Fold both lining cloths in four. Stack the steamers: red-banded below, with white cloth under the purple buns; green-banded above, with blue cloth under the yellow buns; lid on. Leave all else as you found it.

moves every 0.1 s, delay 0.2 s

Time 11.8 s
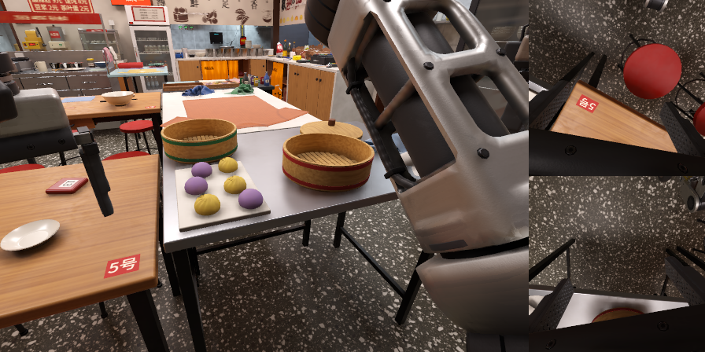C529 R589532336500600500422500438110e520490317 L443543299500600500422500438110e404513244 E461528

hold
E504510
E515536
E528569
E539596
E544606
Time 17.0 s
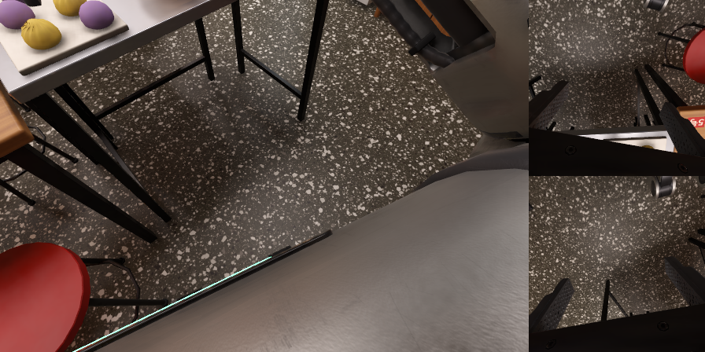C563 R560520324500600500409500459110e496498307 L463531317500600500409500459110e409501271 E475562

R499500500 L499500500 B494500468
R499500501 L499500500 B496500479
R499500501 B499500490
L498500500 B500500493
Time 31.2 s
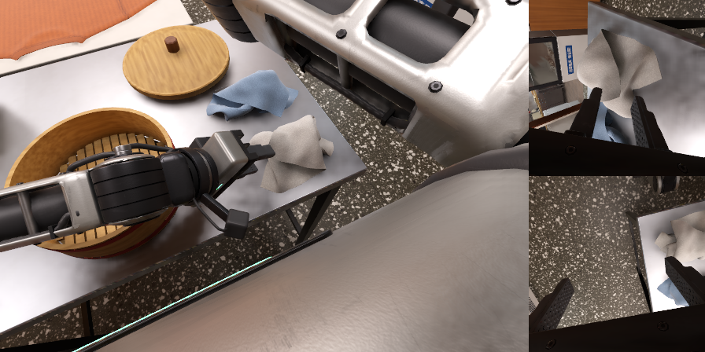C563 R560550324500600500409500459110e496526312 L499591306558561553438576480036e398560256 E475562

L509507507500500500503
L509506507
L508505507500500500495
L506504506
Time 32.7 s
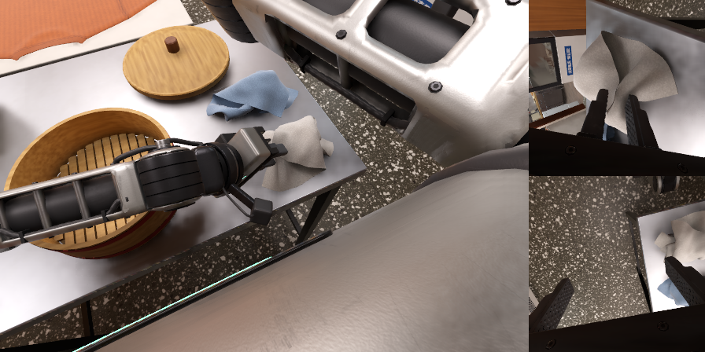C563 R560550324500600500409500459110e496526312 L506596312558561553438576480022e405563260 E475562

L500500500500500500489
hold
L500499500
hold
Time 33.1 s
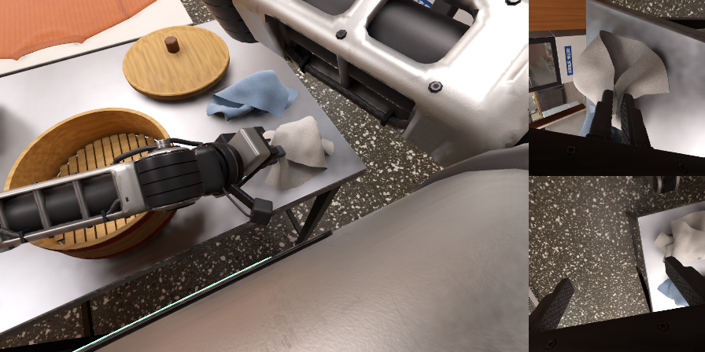C563 R560550324500600500409500459110e496526312 L506596312558561553438576480011e405563260 E475562

L500500500500500500494
L500500500500500500494
hold
hold
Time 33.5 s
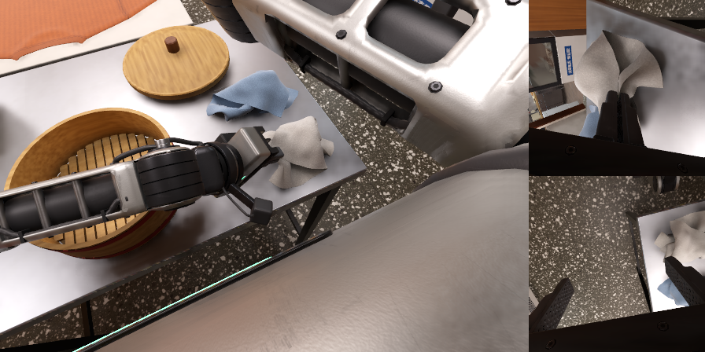C563 R560550324500600500409500459110e496526312 L506596312558561553438576480002e405563261 E475562

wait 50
L499496500
L498492499
L497488499
L497485499
L496483498e495487505
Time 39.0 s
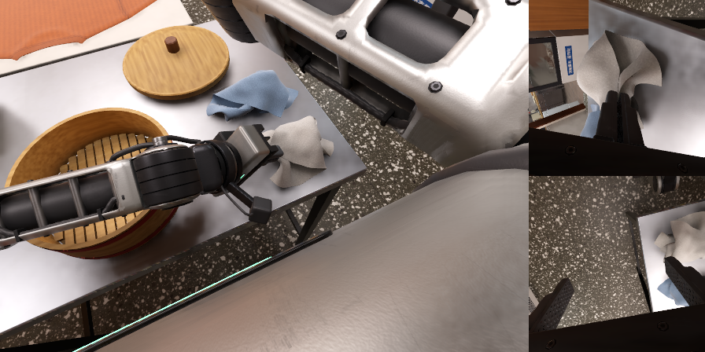C563 R560550324500600500409500459110e496526312 L505594311558561553438576480002e404563261 E475562

L496483498
L496483498
L497484498
L497487499
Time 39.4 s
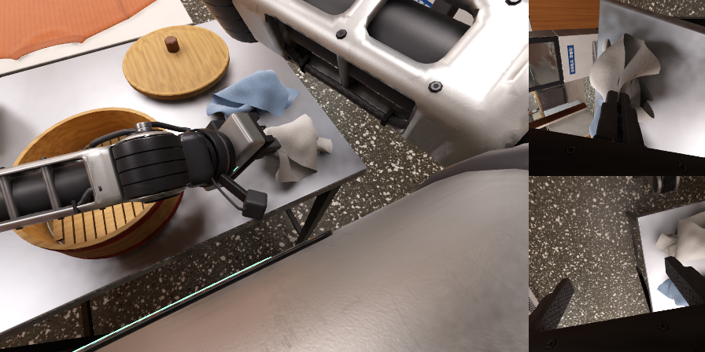C563 R560550324500600500409500459110e496526312 L504587311558562553438576480002e402558262 E475562

L498491500
L499495500
hold
hold
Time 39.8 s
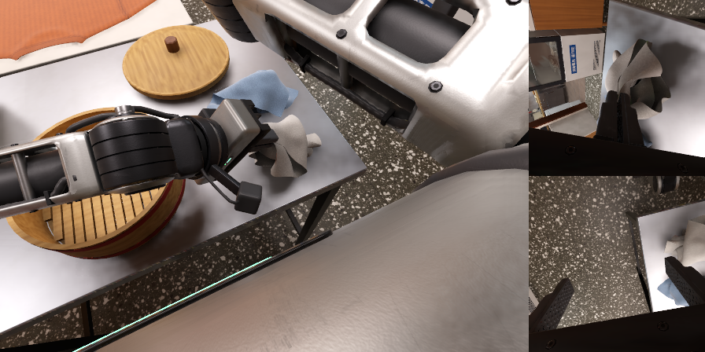C563 R560550324500600500409500459110e496526312 L502581310558562553438576480002e401555263 E475562

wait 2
L500503500
L501507500
L502511501
L503513501
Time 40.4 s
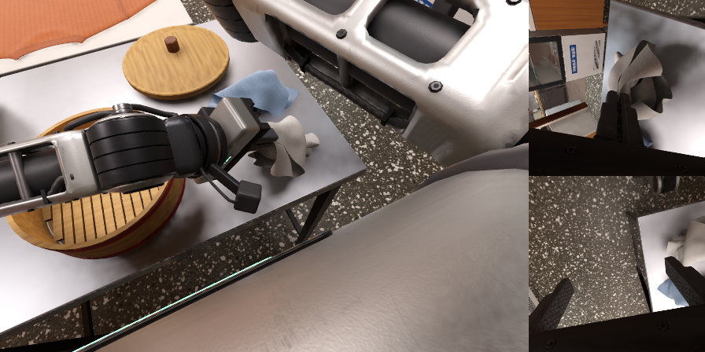C563 R560550324500600500409500459110e496526312 L502581310558561553438576480002e401555263 E475562

L503514502
L503515501
L503515501e503506499
L503514501
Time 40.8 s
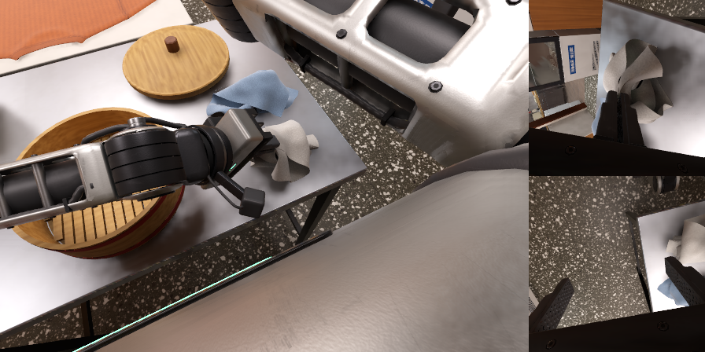C563 R560550324500600500409500459110e496526312 L503587311558561553438576480002e402558262 E475562

L502511502
L501508501
L501504500
hold
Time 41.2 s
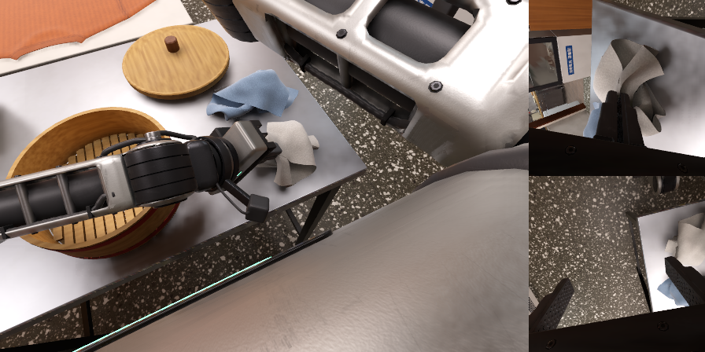C563 R560550324500600500409500459110e496526312 L505593311558561554438576480002e404561261 E475562

hold
hold
L499500500500500500520
hold
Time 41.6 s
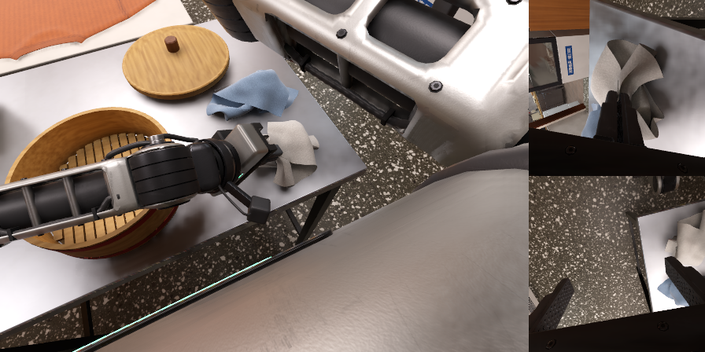C563 R560550324500600500409500459110e496526312 L505594311558561553438576480002e404562261 E475562

L500500500
hold
hold
hold
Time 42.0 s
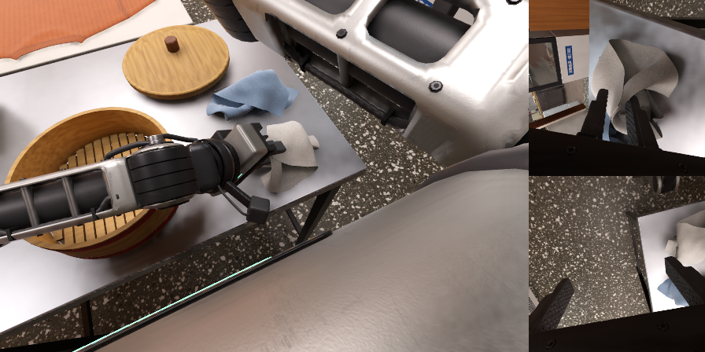C563 R560550324500600500409500459110e496526312 L505594311558561553438576480022e404562261 E475562

hold
hold
L500500500500500500478
hold
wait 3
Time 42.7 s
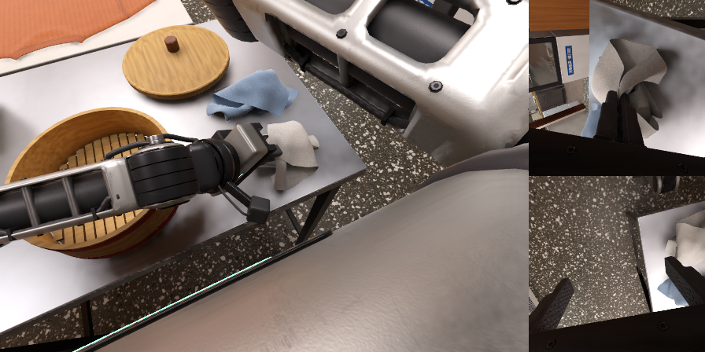C563 R560550324500600500409500459110e496526312 L505594311558561553438576480002e404562261 E475562

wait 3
L499494501
L499488501
L498481501
L498476501
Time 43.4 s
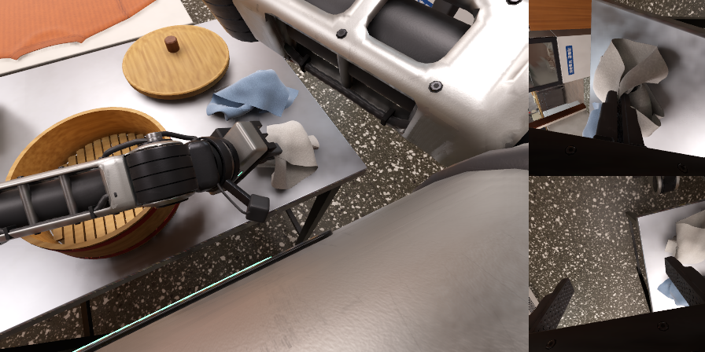C563 R560550324500600500409500459110e496526312 L504592312558561554438576480002e404561261 E475562

L498472502e497480509
L498470503e497478510
L497469503e497480508
L497469502e497480507
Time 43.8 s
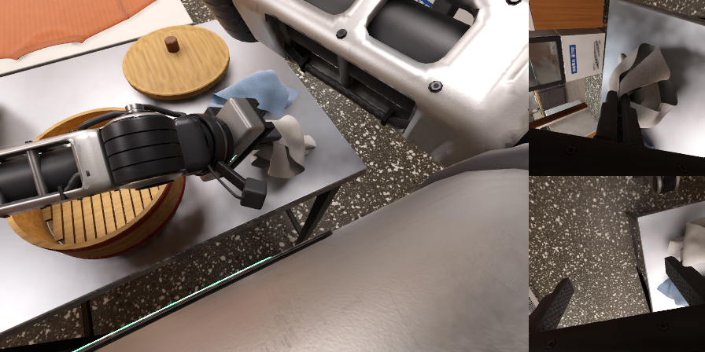C563 R560550324500600500409500459110e496526312 L504581312558561554438576480002e402556264 E475562

L498474502e497481506
L499486501e498490503
hold
L500500500
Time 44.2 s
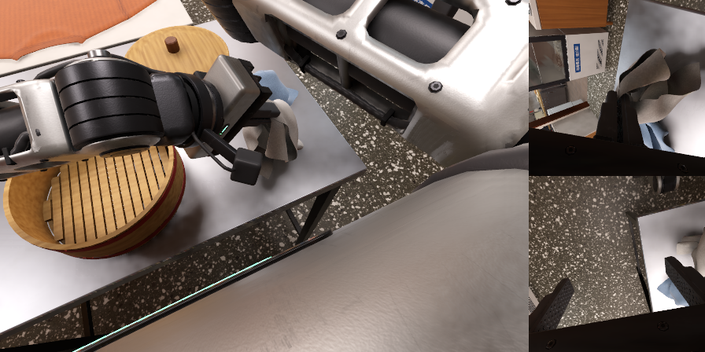C563 R560550324500600500409500459110e496526312 L503570313558561553438576480002e401547267 E475562

hold
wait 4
R500498500 L500498500
R500492500e501494501 L500492500e500492500
R500485500e500486500 L500484500e500484500
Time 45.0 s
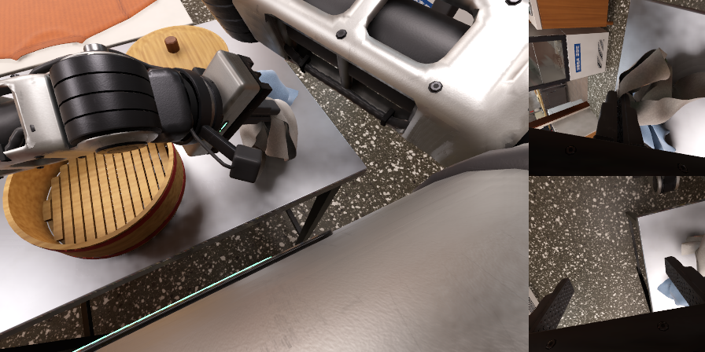C563 R560550324500600500409500459110e496526312 L503569313558561553438576480002e401546267 E475562

R500478500e500479500 L500478500e500478500
R500474500e500475501 L500474500e500476501
R500474500e501476501 L500474500e500476501
R500477500e500478500 L500477500e500478501
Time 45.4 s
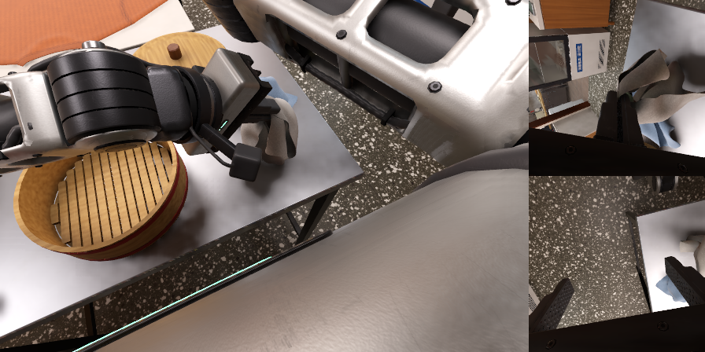C563 R560550324500600500409500459110e496526312 L502569313558561553438576480002e401546267 E475562

R500482500e500481500 L500481500e500481500
R500483500e500482500 L500482500e500482500
R500482500e500482500 L500482500e500482500
R500482500e500482500 L500483500e500482500
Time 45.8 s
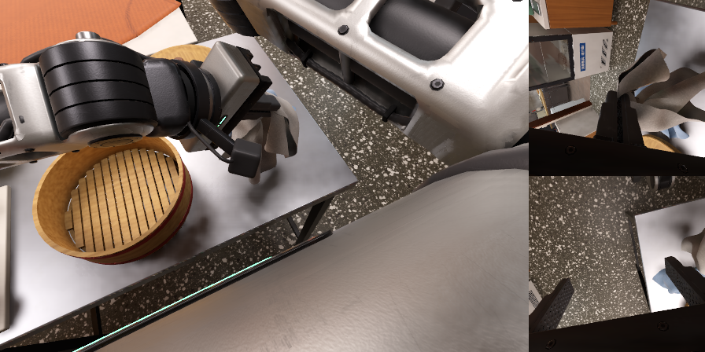C563 R560548324500600500409500459110e496525312 L502567313558561553438576480002e401545268 E475562

R500484500e500483499 L500484500e500483499
R500490500e499487499 L500489500e500486498
R500496500
hold
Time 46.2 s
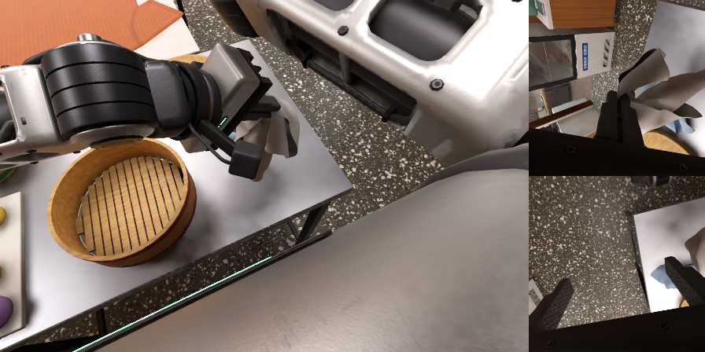C563 R560549324500600500409500459110e496525312 L503568313558561553438576480002e401545268 E475562

hold
hold
hold
hold
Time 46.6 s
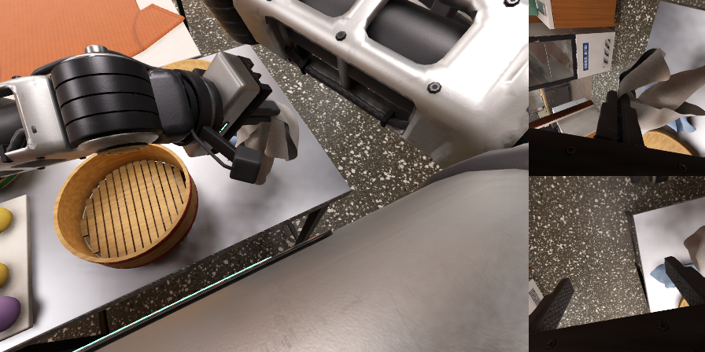C563 R560550324500600500409500459110e496527312 L503570313558561553438576480002e401546267 E475562

hold
hold
hold
hold
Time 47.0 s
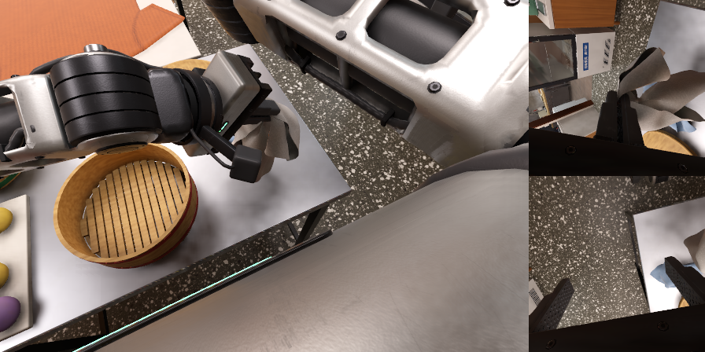C563 R560550324500600500409500459110e496527312 L503569313558561553438576480002e401546267 E475562

hold
hold
hold
hold
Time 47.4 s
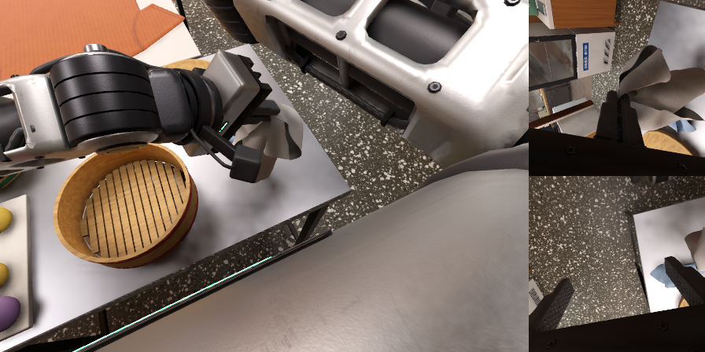C563 R560550324500600500409500459110e496526312 L503569313558561553438576480002e401546267 E475562

hold
hold
hold
hold
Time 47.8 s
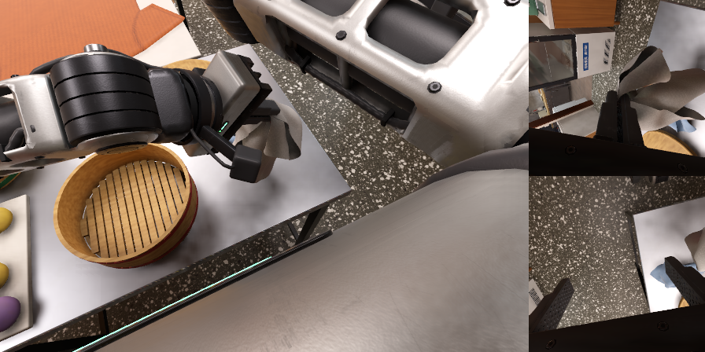C563 R560550324500600500409500459110e496526312 L503569313558561553438576480002e401546267 E475562

hold
hold
hold
hold
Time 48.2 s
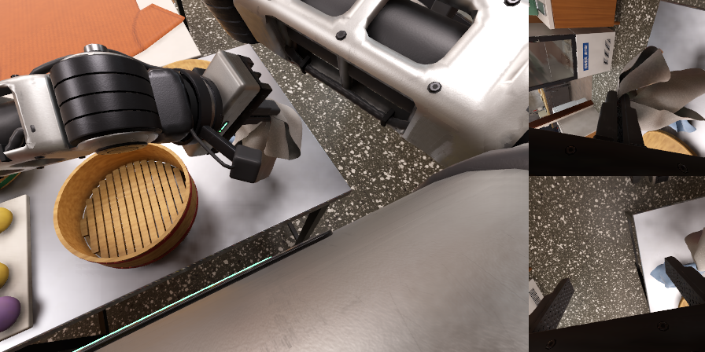C563 R560550324500600500409500459110e496526312 L503569313558561553438576480002e401546267 E475562

hold
hold
hold
hold
hold
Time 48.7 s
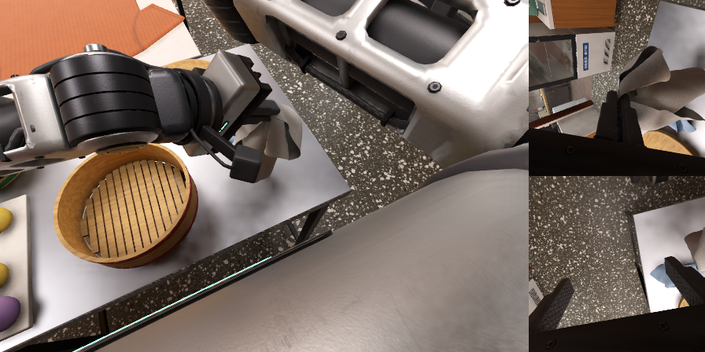C563 R560550324500600500409500459110e496526312 L503569313558561553438576480002e401546267 E475562

R507501504501500498494
R515502508501500495483
R524504511502500492500
R530504514503500491487
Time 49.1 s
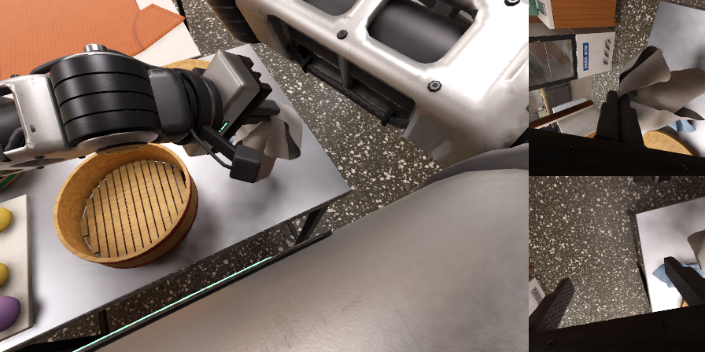C563 R562551325502600501409502459095e497527312 L503569313558561553438576480002e401546267 E475562

R535504517503500489500
R538505518503500488487
R538505519504500488500
R538505519504499488489
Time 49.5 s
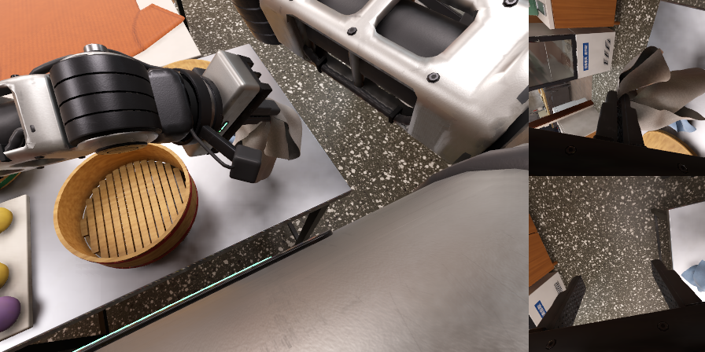C563 R576552331517598504410517459068e502530317 L503569313558561553438576480002e401546267 E475562

R536504517504499488500
R533504516503500489494
R526503513503500491500
R519502509502500494500
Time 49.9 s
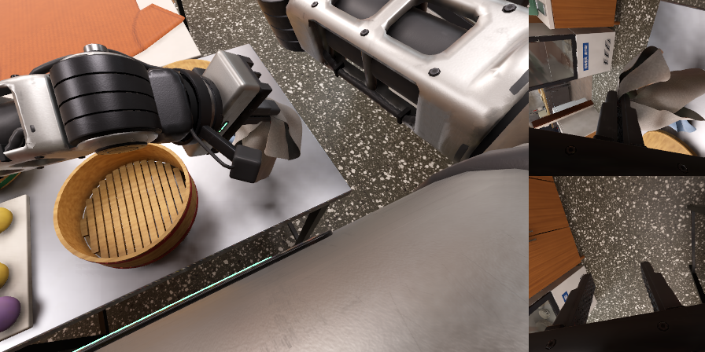C563 R592554339533594509415534460050e510536321 L502569313558561553438576480002e401546267 E475562

R510500505502500497500
hold
R500500500500500499500
hold
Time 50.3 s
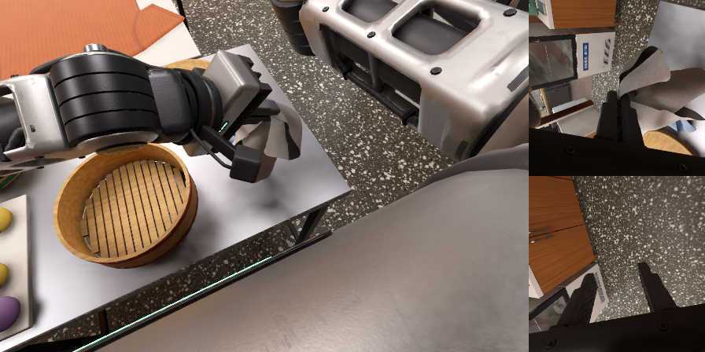C563 R599555342540591512418541461050e514538323 L502569313558561553438576480002e401546267 E475562

hold
R504501501497498499500
R508502502494497497500
R513504504491496495500
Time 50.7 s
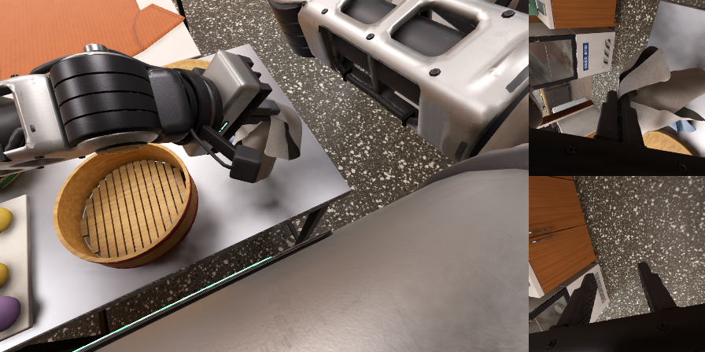C563 R599555342541591511418542460050e514539323 L503569313558561553438576480002e401546267 E475562

R516504505489494493500
R518504505487493492500
R519504505486493492500
R518504506485493492500
